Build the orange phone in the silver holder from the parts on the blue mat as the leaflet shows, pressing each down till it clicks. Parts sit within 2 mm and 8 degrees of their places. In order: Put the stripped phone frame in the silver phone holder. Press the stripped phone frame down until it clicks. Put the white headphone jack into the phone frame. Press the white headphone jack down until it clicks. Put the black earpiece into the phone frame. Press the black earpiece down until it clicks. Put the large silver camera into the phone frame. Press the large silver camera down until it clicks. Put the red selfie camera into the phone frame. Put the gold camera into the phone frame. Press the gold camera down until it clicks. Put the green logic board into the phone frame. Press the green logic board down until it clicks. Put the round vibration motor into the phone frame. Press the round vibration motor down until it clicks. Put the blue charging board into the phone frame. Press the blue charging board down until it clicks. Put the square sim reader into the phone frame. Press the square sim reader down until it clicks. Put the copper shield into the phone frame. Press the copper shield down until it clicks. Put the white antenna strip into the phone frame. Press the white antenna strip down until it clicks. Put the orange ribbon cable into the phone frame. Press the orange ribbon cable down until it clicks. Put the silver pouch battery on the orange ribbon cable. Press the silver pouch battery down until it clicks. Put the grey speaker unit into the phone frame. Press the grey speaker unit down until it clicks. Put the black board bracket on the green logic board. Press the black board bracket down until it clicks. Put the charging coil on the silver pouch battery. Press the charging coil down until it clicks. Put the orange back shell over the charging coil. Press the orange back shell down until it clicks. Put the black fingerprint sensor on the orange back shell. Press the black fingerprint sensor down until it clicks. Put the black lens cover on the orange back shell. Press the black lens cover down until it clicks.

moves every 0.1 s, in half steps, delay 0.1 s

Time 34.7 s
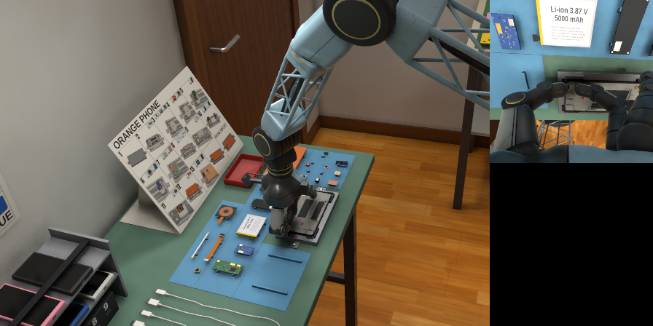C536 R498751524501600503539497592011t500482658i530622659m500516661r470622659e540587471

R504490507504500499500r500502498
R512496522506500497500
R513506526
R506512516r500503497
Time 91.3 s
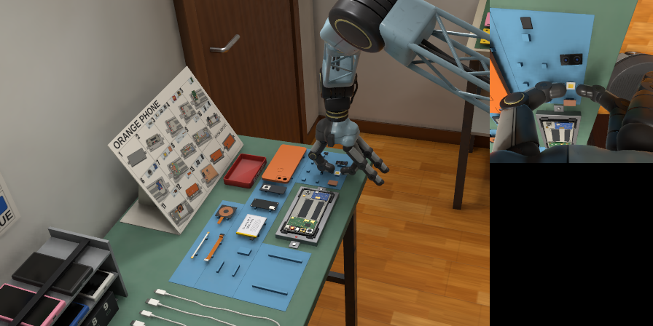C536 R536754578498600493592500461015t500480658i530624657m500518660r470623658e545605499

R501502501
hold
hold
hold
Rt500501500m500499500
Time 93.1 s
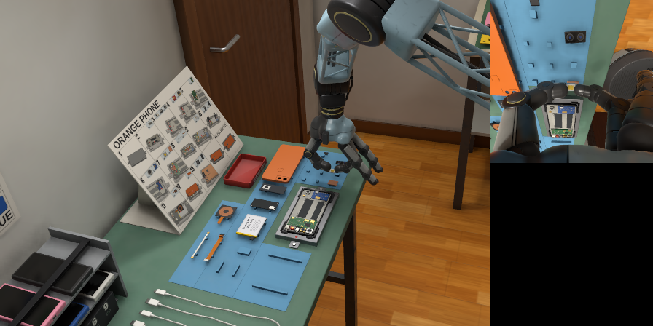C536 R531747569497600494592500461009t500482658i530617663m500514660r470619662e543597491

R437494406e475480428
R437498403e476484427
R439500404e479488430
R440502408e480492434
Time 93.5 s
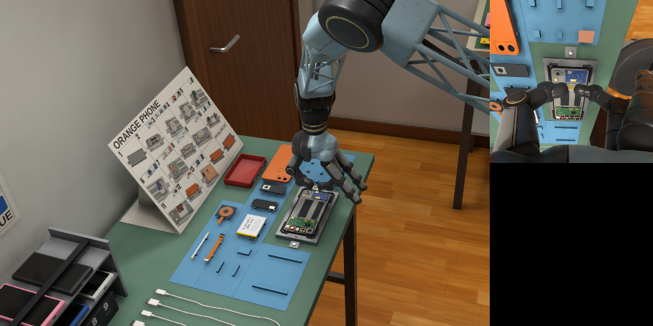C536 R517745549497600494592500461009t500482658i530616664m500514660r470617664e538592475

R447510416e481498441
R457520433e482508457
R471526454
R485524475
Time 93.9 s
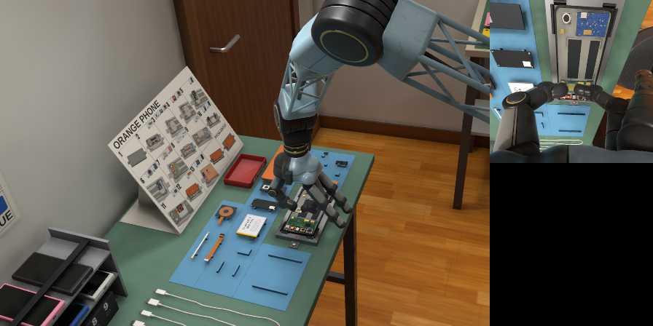C536 R506747531497600494592500461009t500482658i530616664m500514660r470617664e534592462

R493516490
R499510499
R500506500
hold
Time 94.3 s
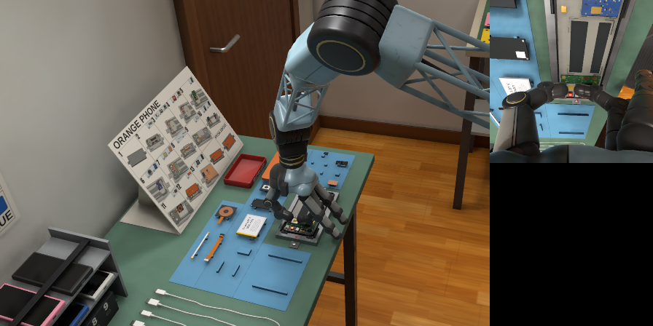C536 R504751527497600494592500461009t500482658i530616664m500514660r470617664e532594461

hold
R500500500m500498499r500502498
Rt500501500m500499500r500501499
Rt500499500m500501500r500501500
hold
Rt500498500m500502500
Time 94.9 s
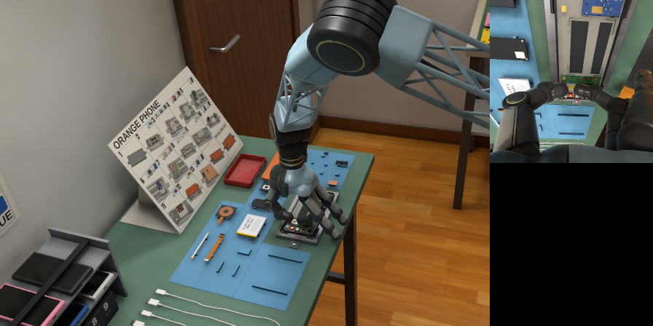C536 R504751527497600494592500461009t500482658i530616664m500514661r470616665e532595461

Rt500498500m500502500r500501499
Rt500499500i500504497m500502500r500504497
Ri500507495r500506495
Ri500507494r500506495
R500494500499500499500i500505496
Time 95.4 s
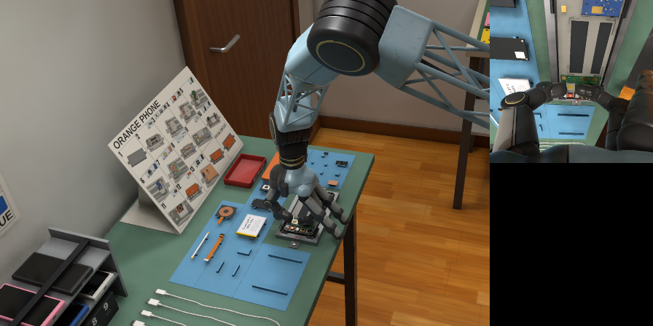C536 R504751527497600494592500461013t500481658i530621660m500517661r470621660e532595461

R501488499497500494500i500503497r500504496
R516492494498498491500i500505496r500503497
R527500488496498490500r500503497
R523508490r500504496
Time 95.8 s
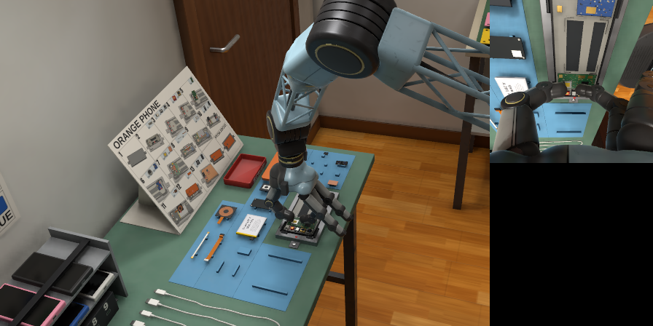C536 R506750526502600492592495462013t500480658i530623659m500517661r470621660e531595459

R507512496i500501499
hold
Rr500503497
hold
R501504499
R503502500t500498501m500502500
R503492503t500494501m500505500r500503497
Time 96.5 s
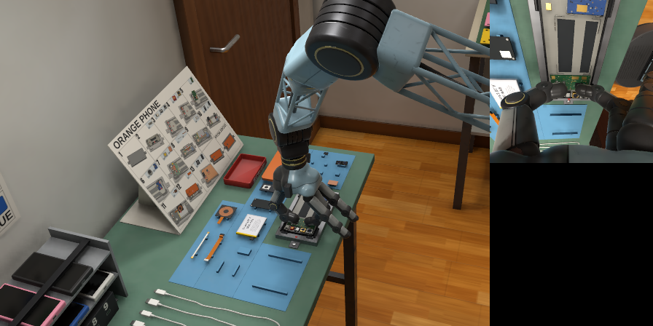C536 R508751526503600491592494462013t500481657i530625657m500517661r470621660e531596459

R508480512t500492501m500506499
R520470536501500501500t500494500
R536470562500500503500t500498500r500503497
R550480587501502504500m500501500
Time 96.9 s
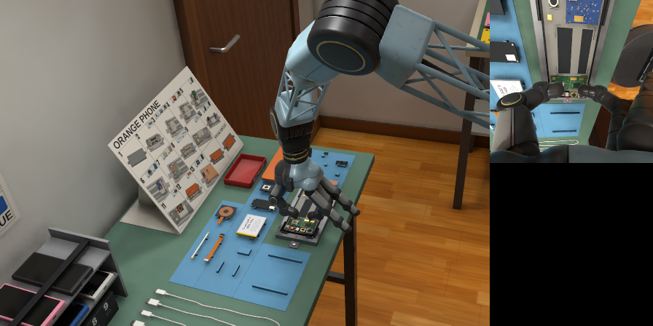C536 R510747529503600492592494462024t500475658i530625657m500522660r470619662e533593461

R558490604501502504500r500503497
R564496610501500504500r500506495
R565502609503500506500
R556508593e524518570
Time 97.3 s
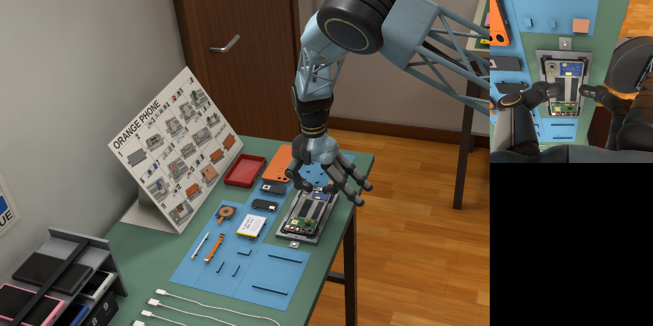C536 R522744550500600492592497461025t500475658i530625657m500523660r470618662e539593476

R542514572503500503500e516524556
R527524544e510522540
R517524525501500501500e505518526
R508516509
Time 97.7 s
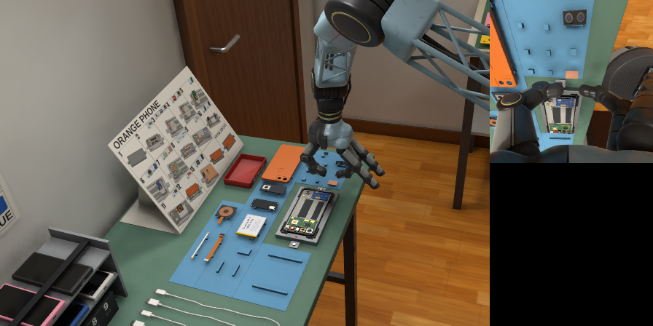C536 R531748566498600493592500462025t500475658i530625657m500523660r470624657e543597489

hold
hold
hold
R500510500
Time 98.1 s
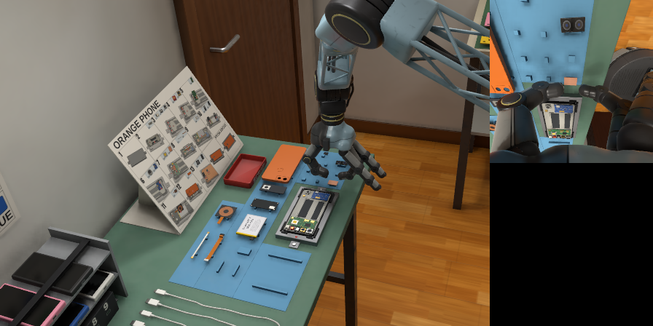C536 R532750567497600493592500461025t500475658i530625657m500523660r470624657e543598491

R500518500
R500518500
R500512500
R500508500
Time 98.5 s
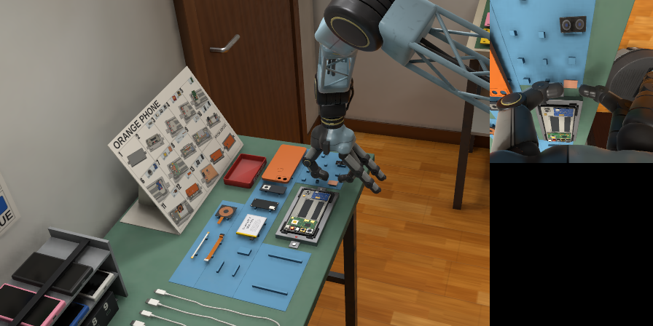C536 R532753567497600493592500461025t500475658i530625657m500523660r470624657e543600492

R500506500
hold
R500502500
hold
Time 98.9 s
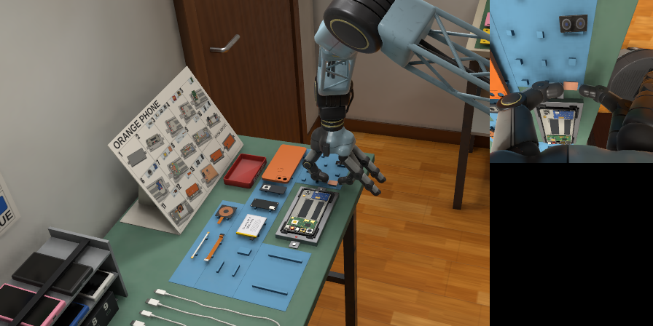C536 R532754567497600493592500461025t500475658i530625657m500523660r470624657e542601492

hold
hold
R501500501
hold
hold
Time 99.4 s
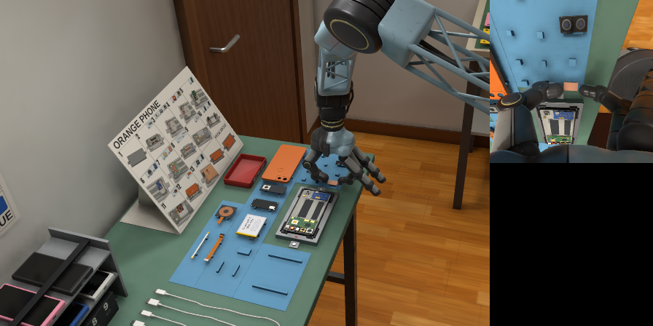C536 R532754568497600494592500461025t500475658i530625657m500523660r470624657e542601493

R501500499
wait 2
Rt500502500m500499501
Rt500505500m500495501
Rm500495500
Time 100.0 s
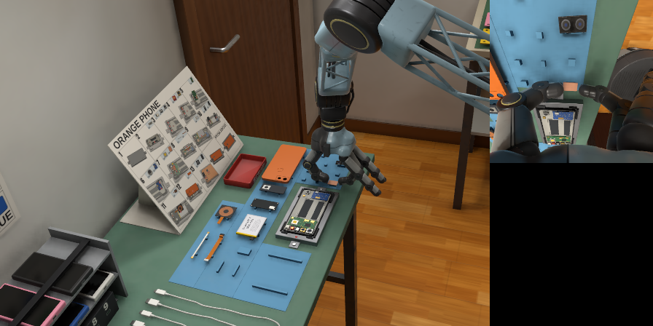C536 R532754567497600494592500461025t500475658i530625657m500523660r470624657e542601493

Rt500504500m500494500
Rt500500499m500498500
Ri500498502m500497498r500499501
R500500500i500496503r500497502
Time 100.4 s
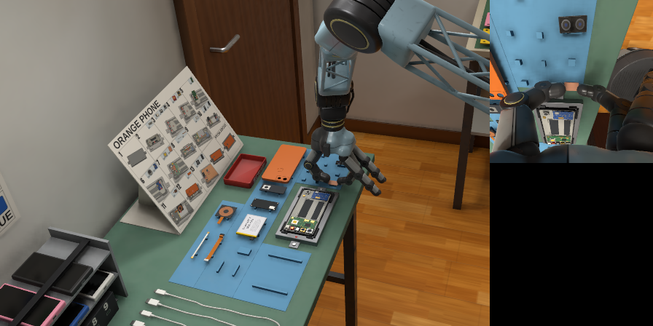C536 R532754567497600494592500461018t500478659i530625657m500520661r470624657e542601493

R499492499t500501499i500496504m500497498r500496503
R496480496
R487468477i500495504r500495504
R476460454501500501500i500497502
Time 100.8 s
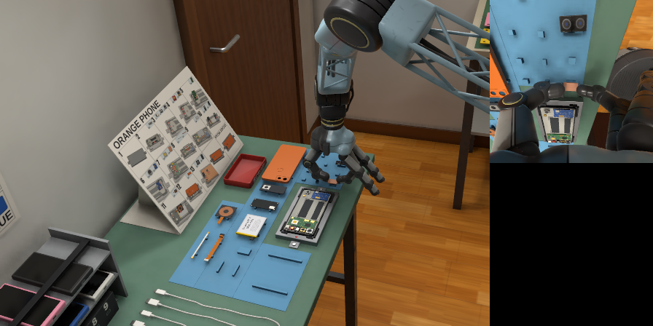C536 R532753567497600494592500461018t500477658i530621660m500519660r470621660e543600492

R463464428
R457476412i500498501r500498502
R453490402500500500500
R452496400
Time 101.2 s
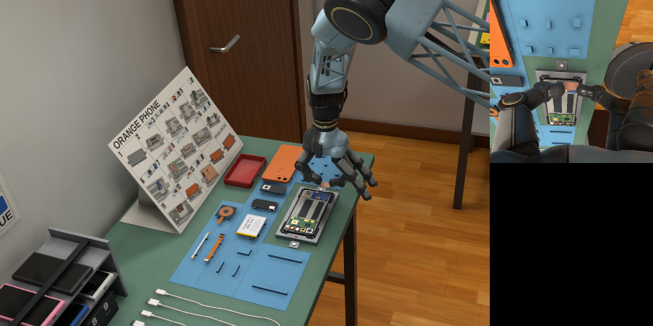C536 R525745553496600494592501461018t500477658i530617663m500519660r470617664e541591480

R454502401499500501500
R457506406r500501499
R468516424e485498451
R475520447501500501500e486506467
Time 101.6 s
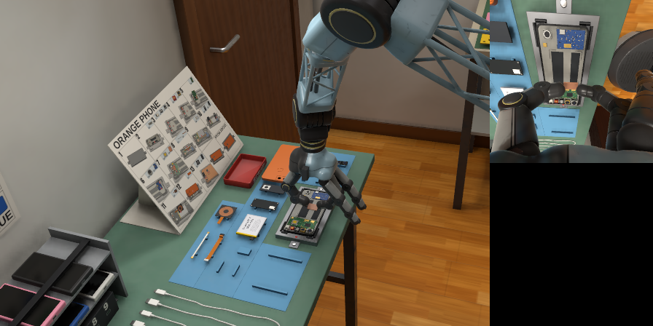C536 R515746532495600494592502461018t500477658i530616664m500519660r470616664e538586466

R487522471r500499500
R496516490
R499512499
R499506499
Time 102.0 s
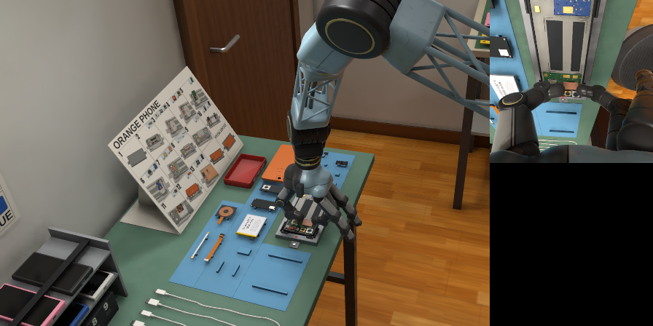C536 R511750524495600495592503461018t500477658i530616664m500519660r470615664e536588462

R499502499
R500500500
hold
hold
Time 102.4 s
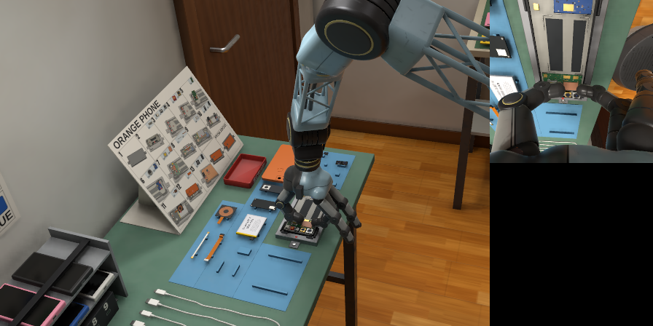C536 R511751524495600495592503461018t500477658i530616664m500519660r470615664e536589462

R501500499
R503502500
hold
hold
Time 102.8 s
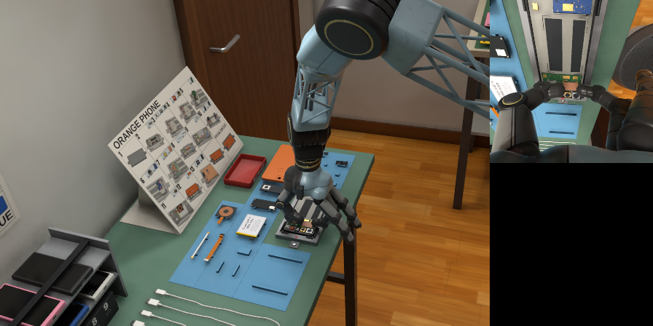C536 R511751524495600495592503461018t500477658i530616664m500519660r470615664e536589462

hold
Rt500501500m500499500
Rt500500499m500499500
Rt500499500m500501500
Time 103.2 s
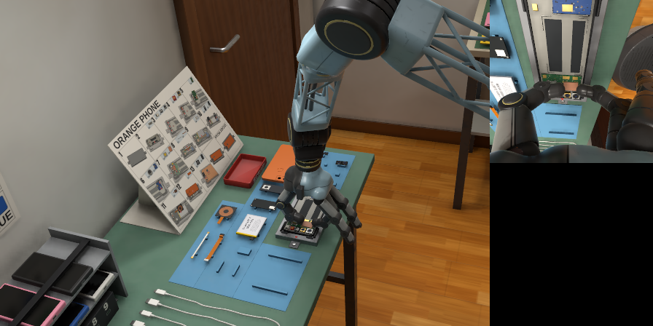C536 R511751524495600495592503461018t500477658i530616664m500519660r470615664e536589462

hold
Rt500498500m500502500
R500500500t500499500i500504497m500503500r500504497
Ri500506495r500507495
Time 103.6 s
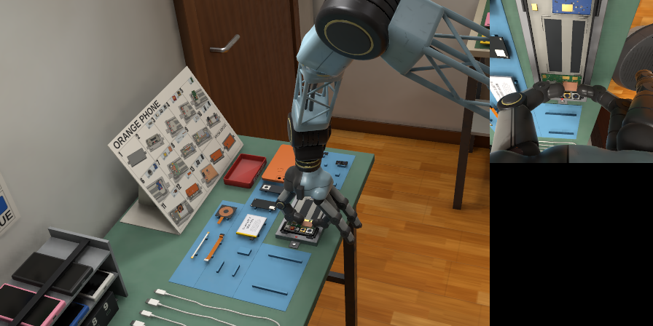C536 R512751524495600495592503461021t500476658i530616664m500520660r470615664e536589462

Ri500507495r500507495
R500496500499500499500i500505496r500505496
R499490501497500494500i500503497r500503498
R509490495496500490500
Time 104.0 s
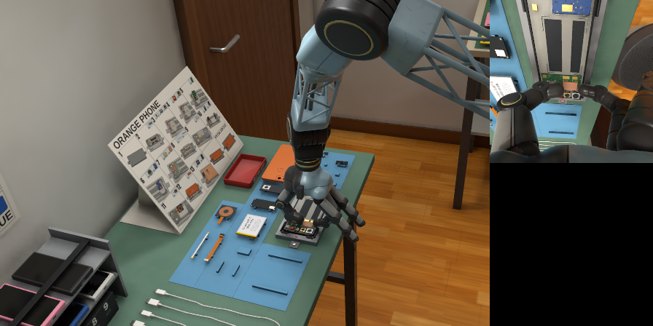C536 R512750524496600494592502461023t500475658i530624658m500522660r470623659e536589462

R532498484493500487500i500504496
R536506483495498488500i500505496
R520512492
R504512499i500505496
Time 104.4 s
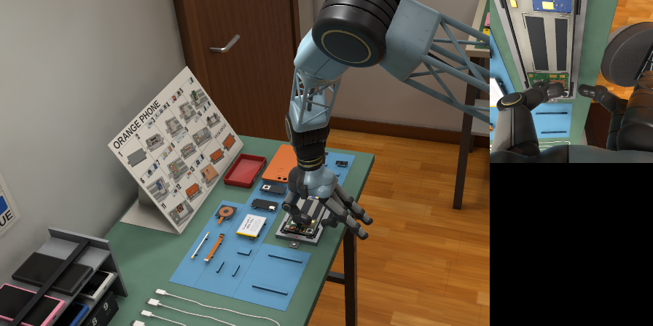C536 R517750521503600491592493462023t500475658i530622659m500522660r470624657e534590459

Ri500501499
hold
Rt500500501i500500499
hold
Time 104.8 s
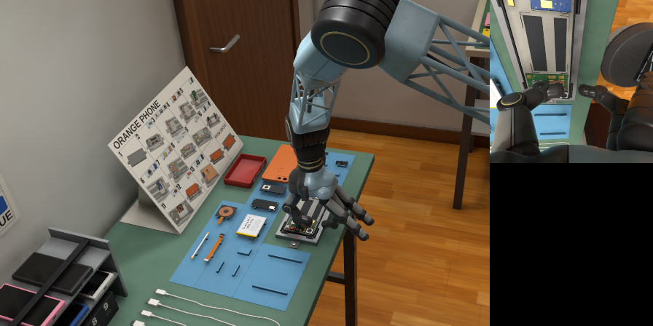C536 R517751521503600491592494462023t500476657i530623659m500522660r470624657e534591459

R499498499t500503501i500502498m500496500
R493488501t500504501m500495500
R474476502501500499500t500504501m500495500
R450470505503500497500t500504500m500495500
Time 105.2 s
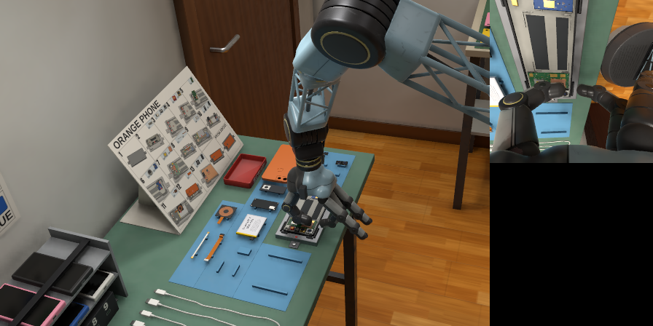C536 R516749522504600491592493462017t500478658i530621660m500519660r470624657e534590459

R422476507504500496500t500504500m500496500
R398486510504500496500
R385492511506500497500t500501500m500499500
R382498511506500497500t500500499i500502498m500498499r500498502
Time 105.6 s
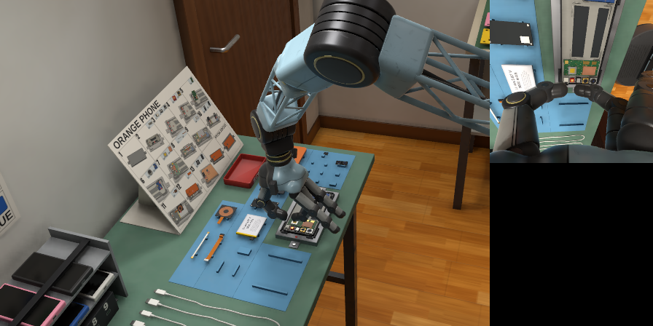C536 R497745523506600494592492462009t500482658i530621660m500514660r470624657e530595452

R382500511506500497500i500503497m500499500r500500499
R382502511506500497500
R382502511506500497500t500501500i500502498m500499500r500499501
R384502510506500497500i500504496m500501500r500503497
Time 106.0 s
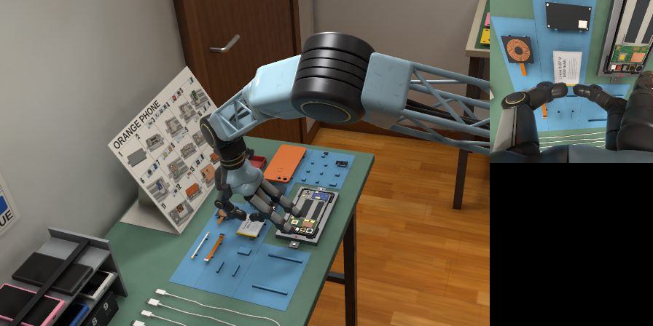C536 R472744526510599498592490461008t500482657i530620661m500513660r470621660e523610449

R395506507507500499500i500504496m500499499
R415514505506500500500i500503497m500498499r500501499
R440522503t500502500i500505496m500500501r500505496
R465528503501500501500m500501501r500503497
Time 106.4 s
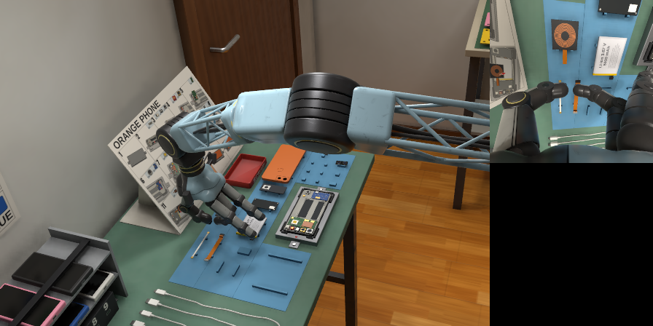C536 R452746527513599502591489461007t500483657i530619662m500513659r470621661e519627453

R484522501r500504496
R496510501i500504496
hold
Ri500503497
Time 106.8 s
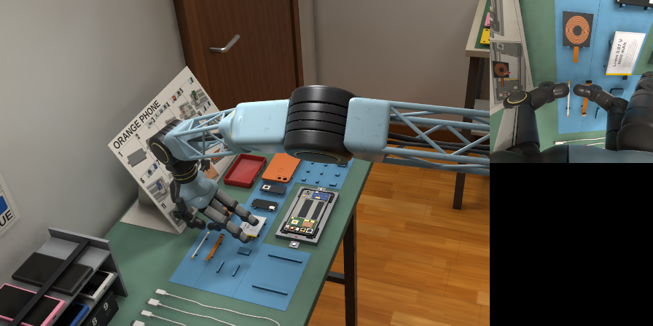C536 R447750527513599503591489461006t500484657i530622659m500513660r470624657e518634456

Ri500504496
R501506501
R501514504
R500518503e499516501
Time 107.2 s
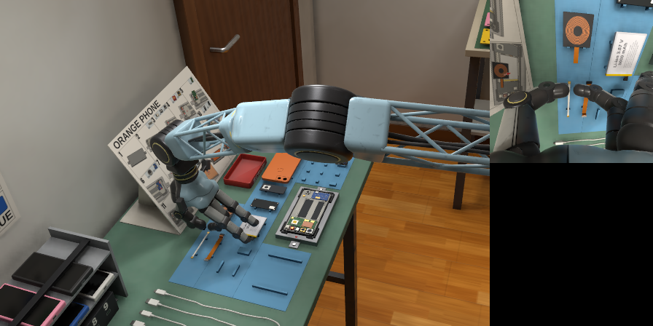C536 R447750527512599503591490461006t500484657i530622660m500514660r470625657e518634456

R500514500e497514497
R499508499
R500506500
hold
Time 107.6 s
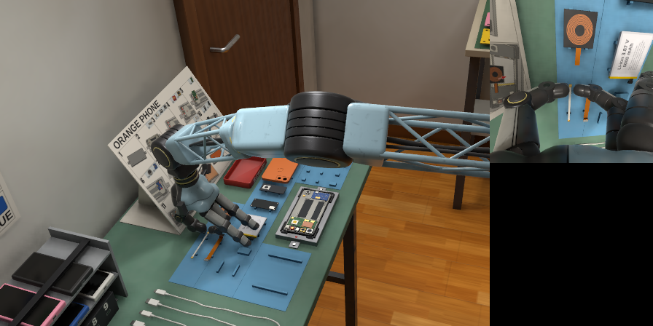C536 R447754528512599503591490461006t500484657i530622660m500514660r470625657e518637456

R501504501
hold
hold
hold
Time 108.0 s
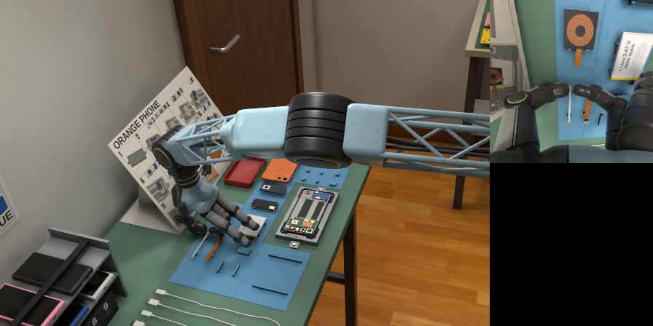C536 R447754528512599503591490461006t500484657i530622660m500514660r470625657e518638456

hold
R500498497
hold
hold
hold
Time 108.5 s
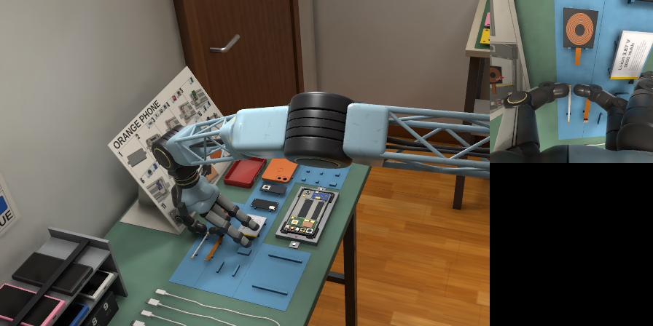C536 R447754528512599503591490461006t500484657i530622660m500514660r470625657e518637456

R500502503
R500502503
R500500503
hold
R500500500
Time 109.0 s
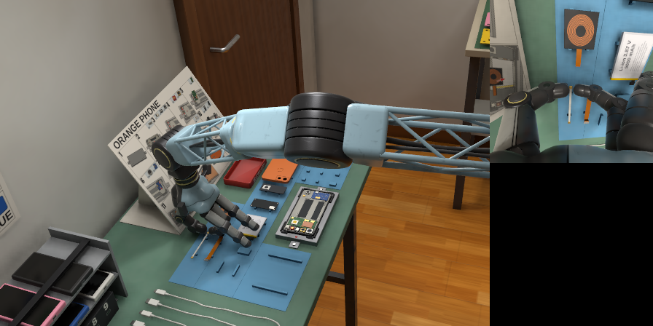C536 R447754528512599503591490461006t500484657i530622660m500514660r470625657e518638457

hold
Rt500501501i500503497m500498500
Rt500504501m500495500
Rt500505500m500495500
Rt500505500m500495500
Rt500500499m500499499
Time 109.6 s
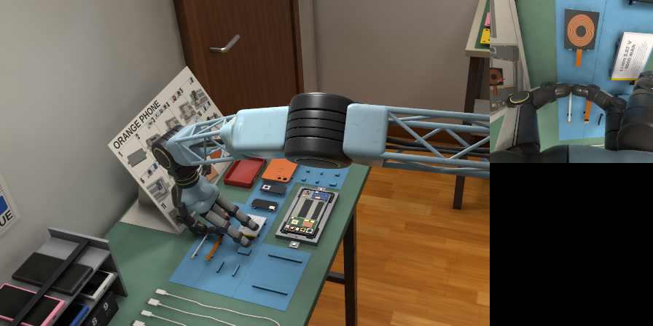C536 R447755528512599503591490461000t500488658i530621661m500510661r470625657e518638457

Rt500500499i500502498m500497498r500497503
Ri500501499r500495505
Rt500502499i500500499r500494505
Ri500501499
